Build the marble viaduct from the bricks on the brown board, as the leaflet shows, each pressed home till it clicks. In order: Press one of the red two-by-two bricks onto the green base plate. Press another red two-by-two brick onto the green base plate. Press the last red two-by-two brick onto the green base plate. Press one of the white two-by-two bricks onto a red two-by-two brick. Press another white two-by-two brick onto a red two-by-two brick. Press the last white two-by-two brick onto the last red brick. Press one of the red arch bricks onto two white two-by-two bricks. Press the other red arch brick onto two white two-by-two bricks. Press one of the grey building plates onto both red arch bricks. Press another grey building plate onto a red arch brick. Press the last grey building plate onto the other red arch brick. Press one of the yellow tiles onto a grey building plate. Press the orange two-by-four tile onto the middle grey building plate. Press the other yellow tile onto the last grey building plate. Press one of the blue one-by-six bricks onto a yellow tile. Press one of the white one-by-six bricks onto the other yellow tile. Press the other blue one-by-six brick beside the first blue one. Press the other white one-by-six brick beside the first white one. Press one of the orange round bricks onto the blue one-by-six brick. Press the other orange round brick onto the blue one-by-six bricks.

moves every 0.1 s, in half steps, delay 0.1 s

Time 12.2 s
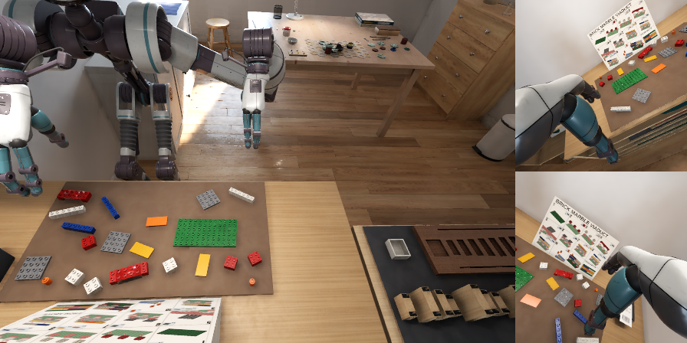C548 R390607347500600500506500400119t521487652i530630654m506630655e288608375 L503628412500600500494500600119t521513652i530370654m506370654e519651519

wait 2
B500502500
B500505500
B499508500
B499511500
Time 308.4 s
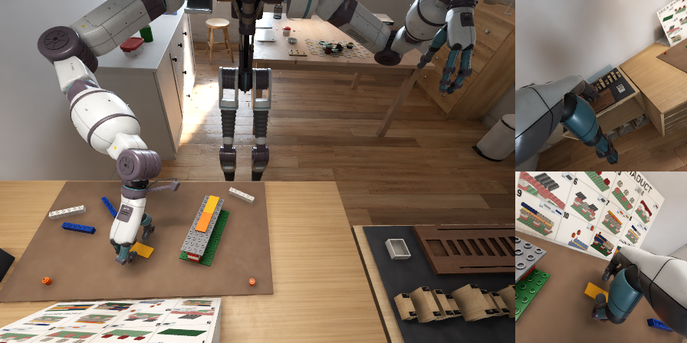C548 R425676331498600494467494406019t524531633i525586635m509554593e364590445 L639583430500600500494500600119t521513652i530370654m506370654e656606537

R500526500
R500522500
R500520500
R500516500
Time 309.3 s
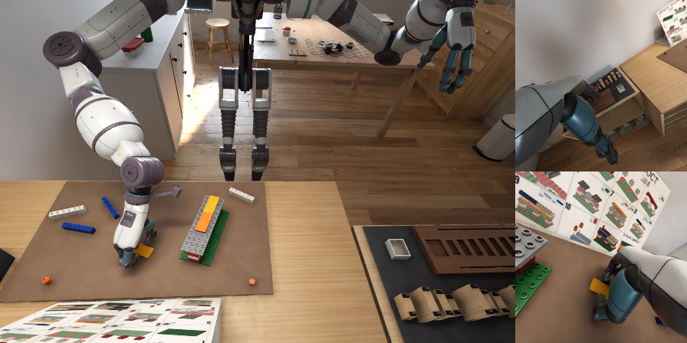C548 R425683331498600494466494406019t524531633i525586635m509554593e366593444 L639583430500600500494500600119t521513652i530370654m506370654e656606537

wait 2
Rt500504500i500497500
Rt500505500i500495500
hold
Ri500495500
Rt500499500i500499500
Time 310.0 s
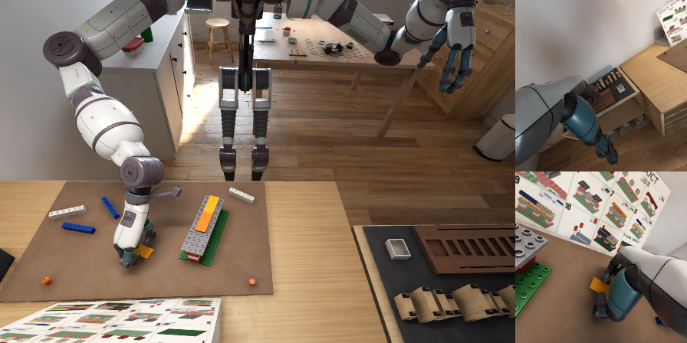C548 R425683331498600494466494406013t524535634i526582635m509554593e366593444 L639583430500600500494500600119t521513652i530370654m506370654e656606537

R500502500t500498499i500498499m500500499
Rm500500496
Rt501501499i501497499
Rm500500496
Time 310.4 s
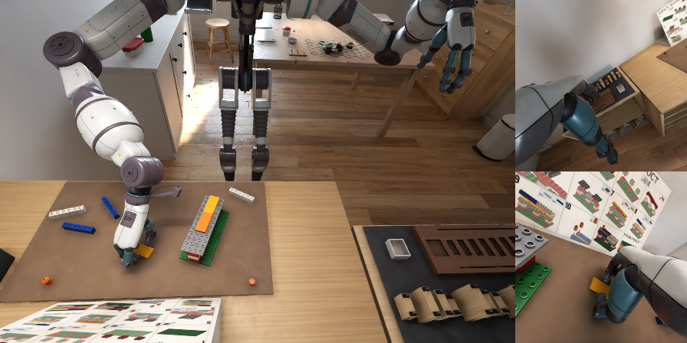C548 R425683331498600494466494406014t524534633i526580635m509554591e366593444 L639583430500600500494500600119t521513652i530370654m506370654e656606537

Ri500498500m500500497
Rm500500497
R502490500500498500500
R504472499500494500500
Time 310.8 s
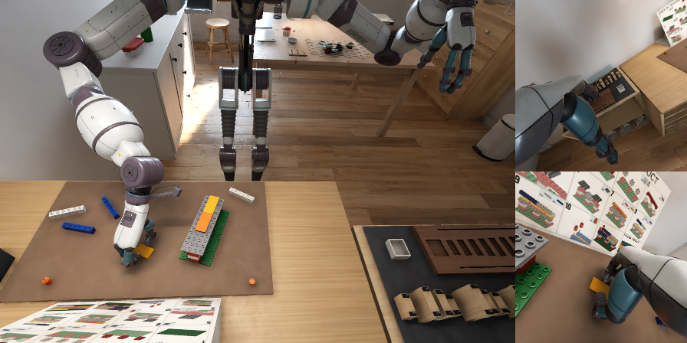C548 R425683331498600494466494406013t525534633i526580635m509554586e366593444 L639583430500600500494500600119t521513652i530370654m506370654e656606537

R516456500500482500500e484470502
R533448502500462500500e480460503
R546448500500446500500e480460503
R553452501502436500500e486460498
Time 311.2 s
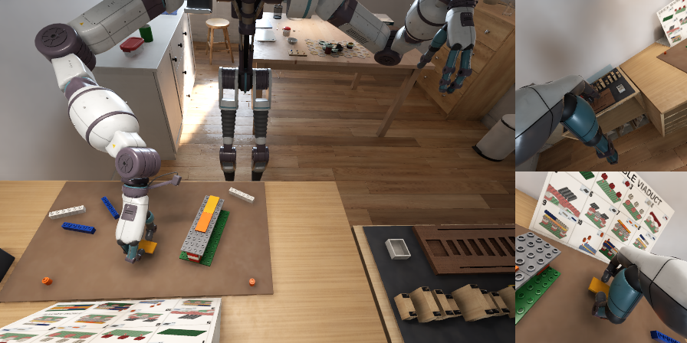C548 R429675331499600494481494402013t525534633i526580636m509554586e363588445 L639583430500600500494500600119t521513652i530370654m506370654e656606537

R559456500502434498500e491460491
R556456499502434498500e498456486
R554466499502434498500e507458479
R552470495502438498500e515454472
